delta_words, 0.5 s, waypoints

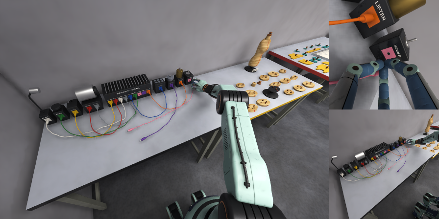R 233 635 859, -42 33 85, 67 -52 53, 1, tips 0 -9 146, 8 4 147, -8 3 146. Base. Camera 681, 0 75 67, 100 0 0

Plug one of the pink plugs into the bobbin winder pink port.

R right 2 down 1 away 1 cw 2 close 1t500501501i500499499m501500500 B500500500
